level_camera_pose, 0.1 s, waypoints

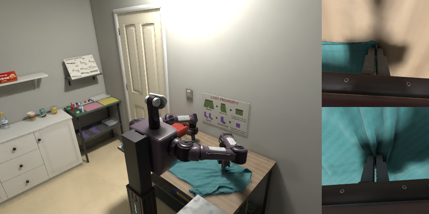R 397 1083 1274, 0 100 1, 12 1 -99, 4. L 236 1085 1723, 4 100 -5, 72 0 69, 3. Base. Camera 1100, -3 39 92, 100 7 0
R599771568500600501512501401004 L559771681504600495572500569003 B500500500

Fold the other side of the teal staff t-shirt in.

R599766568500600500513500401000 L559766681505600495572500569006
